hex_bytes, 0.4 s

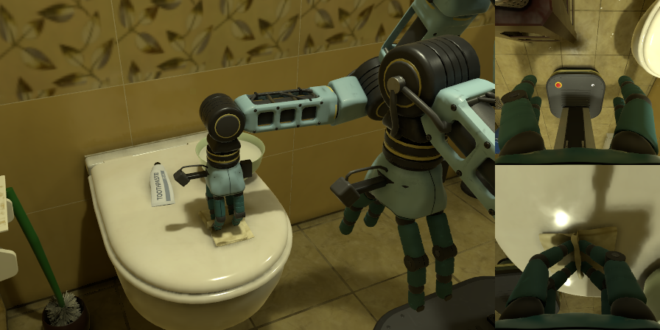R -44 606 759, 0 100 0, -31 0 95, 0, tips 18 -9 132, 19 7 132, -19 10 132, -19 -7 132. L 167 397 431, 0 100 0, -41 0 91, 112, tips 19 66 131, 19 -66 131, -19 -66 131, -19 66 131. Camera 629, 0 54 84, 100 0 0

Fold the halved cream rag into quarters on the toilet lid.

6D382B6237FF80A55DFFF800800800800800800800800800800800800800800800800800800000800800800800800800800800800800800800
